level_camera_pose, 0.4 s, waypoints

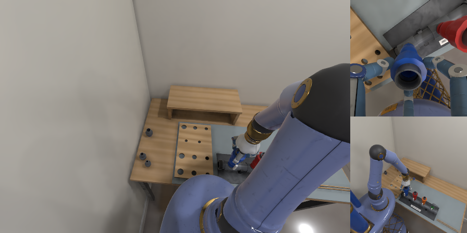R 292 651 292, 0 100 1, 36 1 -93, 53, tips 0 -34 146, 30 18 146, -29 17 146. Base. Camera 843, 0 79 62, 100 0 0
R573663323500600501536501407053t500500500i500500500m500500500 B500500500

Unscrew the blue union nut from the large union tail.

R573662323500600501596500472038t500527489i467480482m533481482
